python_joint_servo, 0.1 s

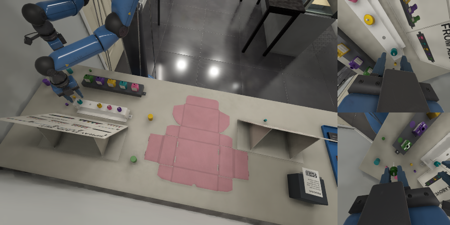R joints 0 -20 131 0 -112 -140, 300 -216 194, -1 0 -100, 65 76 -1, 21. L joints -39 27 62 0 -90 84, 481 -111 122, -1 0 -100, 71 -70 0, 42. Torso joints 845. Base. Camera 813 396 827, -44 -3 -90, -18 98 6
right.servo_j([0.000, -0.345, 2.293, -0.001, -1.954, -2.436])
right.gripper.move(0.021)
left.servo_j([-0.683, 0.480, 1.087, 0.003, -1.570, 1.473])
left.gripper.move(0.042)
torso.move(0.845)
base.move(0.000, 0.000, 0.000)

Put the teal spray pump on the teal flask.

right.gripper.move(0.012)
left.servo_j([-0.682, 0.482, 1.071, 0.003, -1.557, 1.472])
